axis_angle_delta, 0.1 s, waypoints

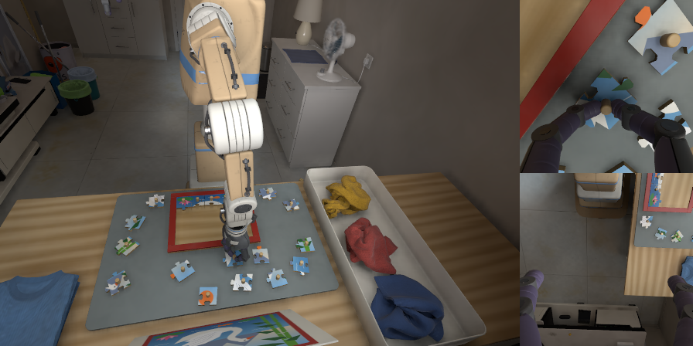R 279 54 616, 0 0 -100, 0 100 0, 126, tips 0 -74 146, 0 74 147. L -19 542 39, 0 0 -100, -67 74 0, 7, tips 0 12 146, 0 -12 146. Base. Camera 59 970 805, -21 -71 -68, -98 19 10

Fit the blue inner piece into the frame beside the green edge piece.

right position: -0.1 0.0 0.0; rotation: 0.74 -0.67 -0.01 0.1
left position: 0.0 0.0 1.5; rotation: -0.69 -0.73 -0.01 0.3; gripper: 0.0; thumb: 0.0 -0.8 -0.4; index: 0.0 1.2 -0.5
base: 0.0 0.0 0.0
